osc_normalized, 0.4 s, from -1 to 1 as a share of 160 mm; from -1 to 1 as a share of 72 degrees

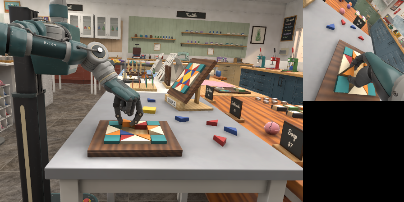R 368 -364 45, 0 0 -100, 97 -23 0, 25, tips 15 25 124, 25 66 126, 6 64 125, -10 42 56, -22 41 51. Base. Camera 387 -1028 261, 8 97 -22, 100 -7 5

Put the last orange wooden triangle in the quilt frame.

[-0.019, 0.028, 0.001, 0.000, 0.000, 0.000, 0.79, 0.000, 0.000, 0.000, 0.000, 0.000, 0.000, 0.000, 0.000, 0.000, 0.000, 0.000, 0.000, 0.000, 0.000, 0.000, 0.000, 0.000, 0.000]
